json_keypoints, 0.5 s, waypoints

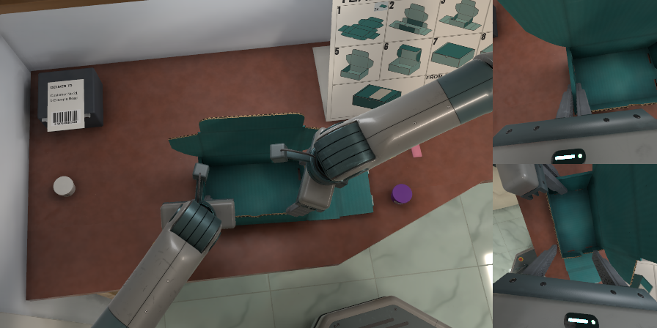R 503 199 116, 13 12 -99, 85 -52 5, 90. L 546 386 29, 40 -8 -91, -20 -98 0, 8. Base. Camera 254 376 1072, 32 -9 -94, -26 -96 0
{"right": {"points": [487.8, 184.9, 233.8, 456.2, 227.6, 113.0, 549.7, 170.1, 118.2]}, "left": {"points": [497.9, 396.0, 138.3, 543.2, 372.1, 28.9, 549.0, 399.6, 28.8]}, "base": [0.0, 0.0, 0.000]}

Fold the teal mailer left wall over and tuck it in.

{"right": {"points": [523.6, 181.9, 228.3, 533.8, 270.1, 141.7, 542.0, 216.3, 110.5]}, "left": {"points": [498.5, 398.2, 128.0, 542.3, 367.6, 18.4, 551.2, 409.8, 18.7]}}
